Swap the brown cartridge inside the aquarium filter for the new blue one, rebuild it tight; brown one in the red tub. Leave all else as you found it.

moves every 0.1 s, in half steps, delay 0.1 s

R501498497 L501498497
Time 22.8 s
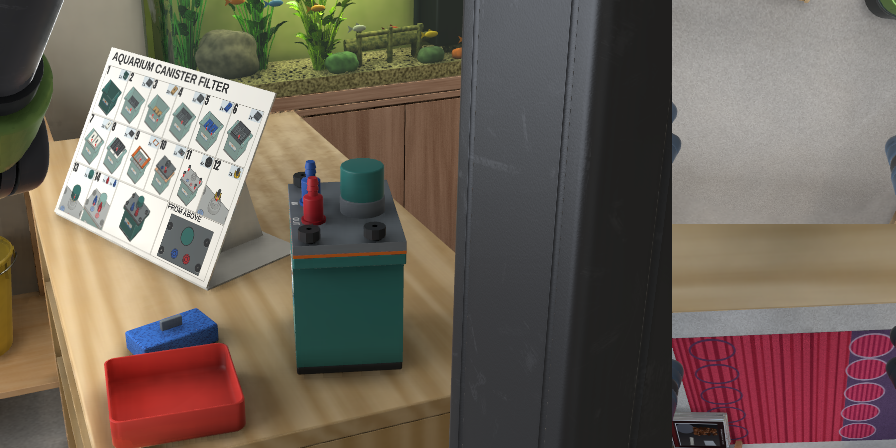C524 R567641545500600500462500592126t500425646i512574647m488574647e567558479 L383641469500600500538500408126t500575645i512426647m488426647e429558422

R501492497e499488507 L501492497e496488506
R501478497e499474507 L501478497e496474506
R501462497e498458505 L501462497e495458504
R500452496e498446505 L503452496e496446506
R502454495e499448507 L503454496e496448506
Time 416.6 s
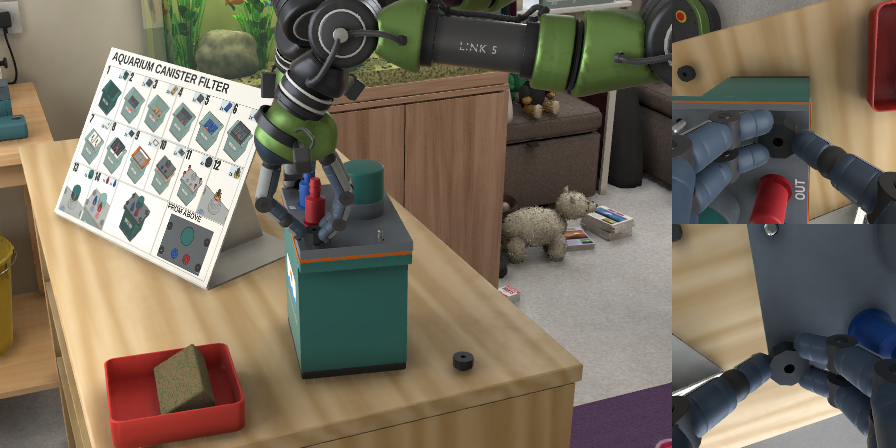C524 R486616551496599487512487402013t500485643i512515645m488515645e578543568 L491615507512599505401512500012t500514642i512485645m488484645e594555490

Rt500528485m500476489
hold
hold
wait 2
R455414486t500527486i500476489 Li500529485m500531483
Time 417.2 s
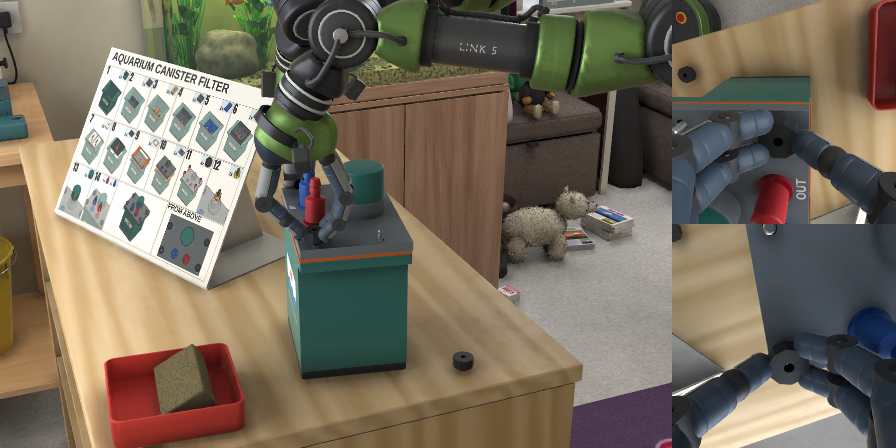C524 R486615551496599487512487402013t500485643i512515646m488515646e578543568 L491615507512599505401512500012t500514642i512485645m488484645e594555490

R456414488
hold
R456414488
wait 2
R463424489t500526487m500477490
hold
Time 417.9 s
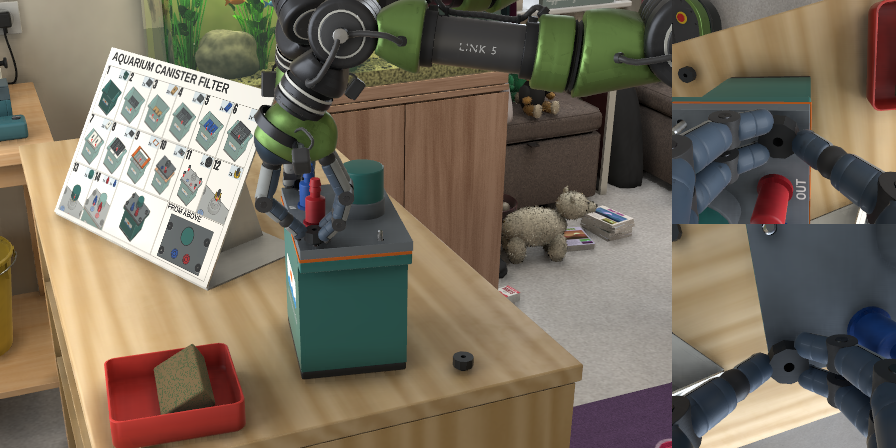C524 R486615551495599487512487402013t500485643i512515646m488515646e579544568 L491615507512599505401512500012t500514642i512485645m488484645e594555490

hold
hold
R465426488 L490468503
hold
hold
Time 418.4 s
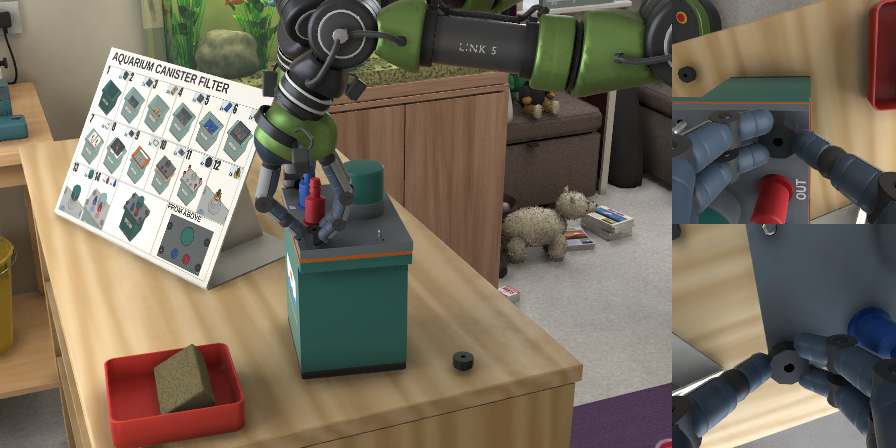C524 R486615551494599486512487402013t500485643i512515646m488515646e580544568 L491615507512599505401512500012t500514642i512485645m488484645e594555490

hold
R461420488493498521500t500521490i500481491m500481491 L490468503502498508500t500472483i500524489m500526487
R459416489494494520500t500508497i500492497m500492497 L490468503502494508500t500488495i500510497m500511496
R459418489494482520500t500499500i500501500m500501500 L490468503502482508500t500501500i500499500m500499500
R462422490497466521500t500498500i500502500m500502500 L490468503503466510500t500502500i500498500m500498500
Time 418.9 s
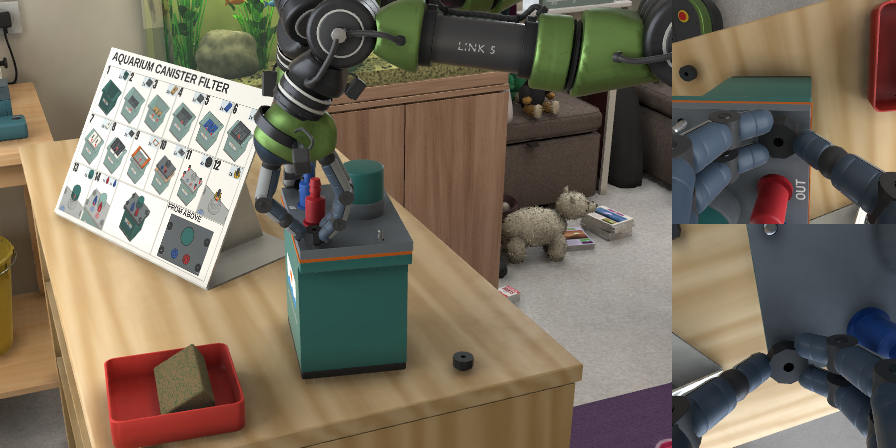C524 R486615551496599486515487402016t500483644i512516646m488516646e579544568 L491615507513599506401513497014t500515643i512484645m488483645e594555490

R466430490499434521500t500497500i500502500m500503500 L490468503503436510500t500502500i500497500m500497500
R471442490500406518500t500497500i500503500m500504500 L489468501503406510500t500502500i500496500m500496500
R474450492501386515500t500493501i500507500m500508500 L487466502503386510500
R477458493501378515500t500493501m500506500 L485462501503376512500m500498500
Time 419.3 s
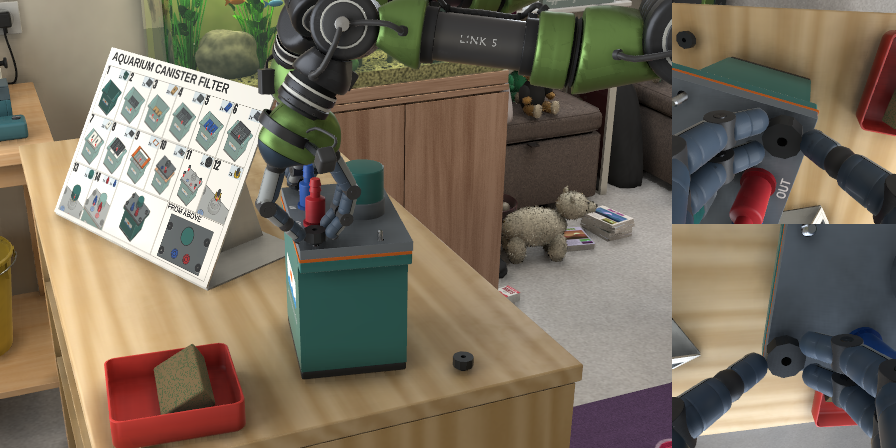C524 R485614551501599486555487417024t500479644i512520646m488521646e583548570 L492615507509599511411513456022t500520643i512481645m488479645e593555491

R480462496502374514500 L481458502504374513500t500500499
R484466494502374514500t500498501 L478450504505372515500t500499499
R484466494502374514500 L472442507506372517500
R484466494502380514500 L467436509506380517500
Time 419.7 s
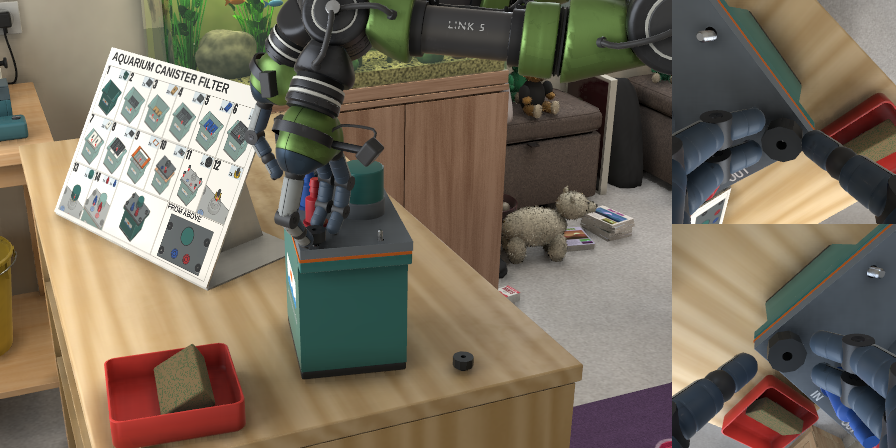C524 R485613550508599489592488463033t500474645i512525646m488525646e586552573 L492615507501599514452513413023t500520642i512480645m488479645e591552494

R482466495500412513500 L466434508507412519500
Rt500499500 L463434507505450520500
hold
Lt500502501i500498500m500498500
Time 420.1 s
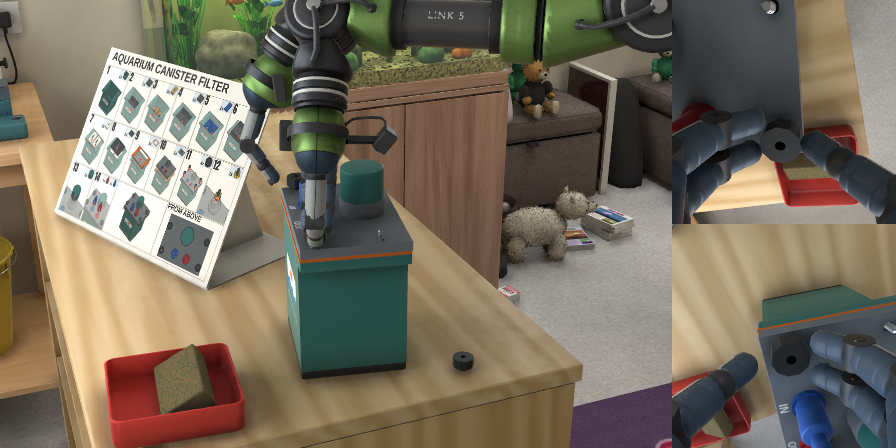C524 R484614550511599494599489509034t500474646i512525646m488525646e586553576 L492615507495599512497512401023t500519642i512480645m488479645e585547496

L464434508t500504502i500497501m500497501
Lt500505503i500496501
Rt500509500i500492500m500495500 Lt500500502i500502501m500503501
R484460494t500510500i500490500 L467438509504502518500
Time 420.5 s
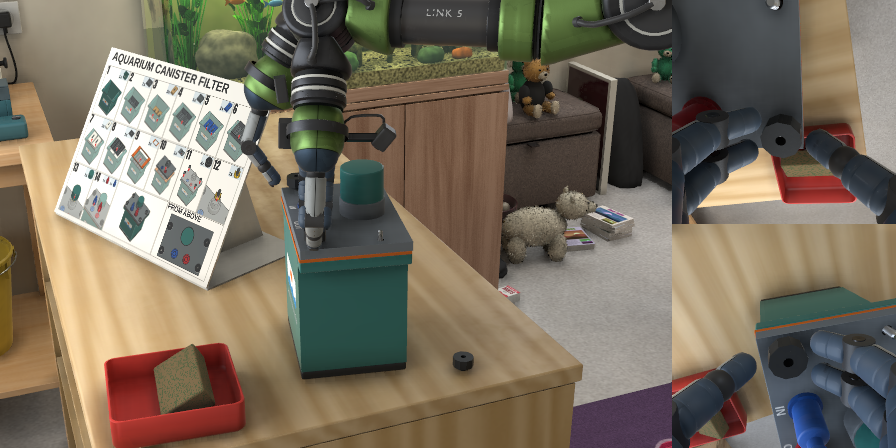C524 R485614550511599494599489509032t500475646i512524646m488524646e586553576 L492615507495599512498512401029t500523645i512477646m488477646e585546496

R485460496499504512500t500505500i500495500 L467440509504504518500t500497501
R485460496499508512500t500504500i500495500m500495500 L469442508504510518500t500496500i500504500m500505500
R485460496496518511500i500501500m500495500 L469444506502518519500t500496500i500504500m500505500
R485460496496530511500t500503500 L471446505502530517500t500499500i500504500
